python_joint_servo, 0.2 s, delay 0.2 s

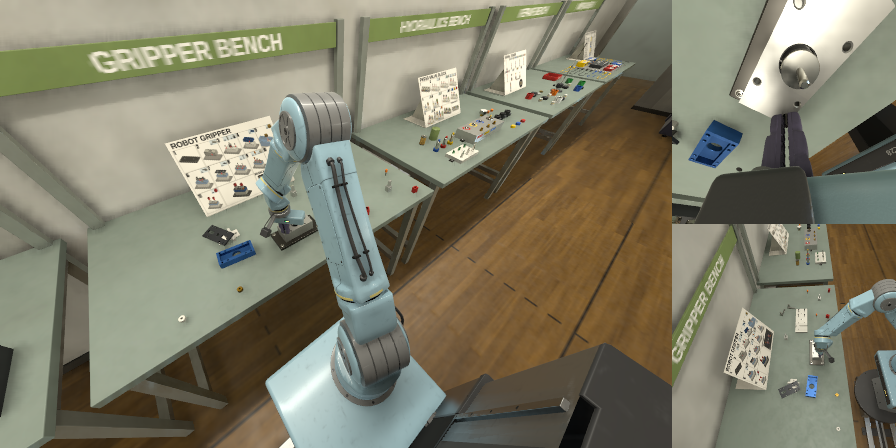R joints 17 34 14 112 -24 41 40, 530 -51 68, 0 0 -100, -71 -71 0, 4. Torso joints 456. Base. Camera 3 135 663, 54 -42 -73, -62 -78 0
arm.servo_j([0.290, 0.596, 0.243, 1.951, -0.418, 0.720, 0.703])
arm.gripper.move(0.004)
torso.move(0.456)
base.move(0.000, 0.000, 0.000)

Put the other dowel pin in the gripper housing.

arm.servo_j([0.287, 0.602, 0.239, 1.953, -0.418, 0.709, 0.708])
arm.gripper.move(0.000)
